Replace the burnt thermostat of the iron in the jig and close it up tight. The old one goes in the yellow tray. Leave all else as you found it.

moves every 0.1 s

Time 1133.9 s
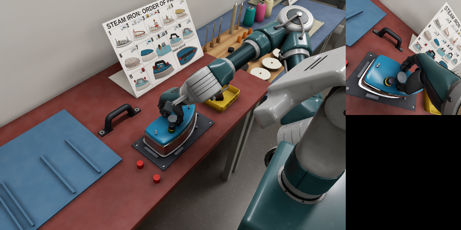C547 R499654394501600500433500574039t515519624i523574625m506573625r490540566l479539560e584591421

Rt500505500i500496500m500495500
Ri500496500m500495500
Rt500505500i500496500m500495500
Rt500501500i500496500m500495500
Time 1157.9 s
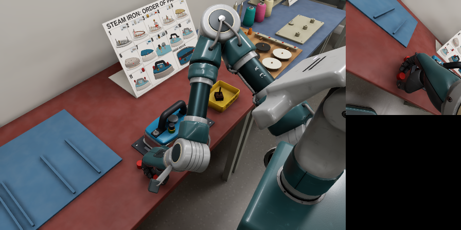C547 R488672349500600499425501566027t515525624i524567625m507568625r490540566l479539559e529581400

Rt500503500i500495500m500495500
Rt500503500i500495500m500494500
Rt500503500i500495500m500494500
Rt500503500i500495500m500494500
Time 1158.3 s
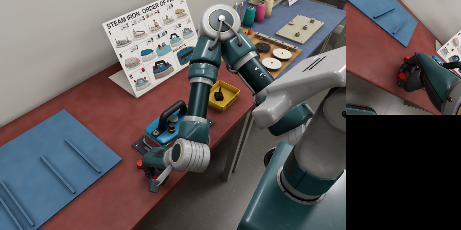C547 R488672349500600499425501566017t515529624i524561625m507560626r490540566l479539559e529581400

Rt500504500i500495500m500494499
Rt499500500i500498500m500498499
Rt500506499i499498499m499497499
Rt501511497i499497498m499496498r500500497l500501498
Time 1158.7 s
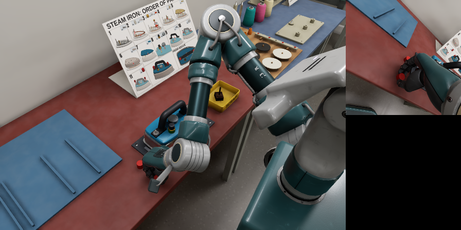C547 R488672349500600499425501566015t515528625i524558626m506558626r490540566l479539559e529581400

Rt502515496i499495498m499494497l501500497
Rt501513496m500494497r500500497l501500497
Ri499493498m500493497r500500497l500500498
Rr500500497l500500498
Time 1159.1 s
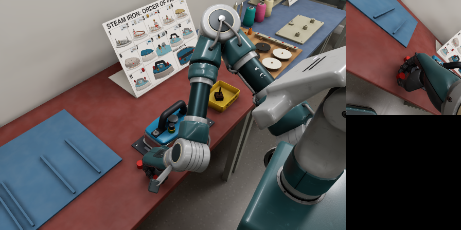C547 R488672349500600499425501566012t516531624i524558625m506558625r490540562l479539556e529581400

Rr500500497l500500498
hold
Rr500501497l500501498
hold
hold
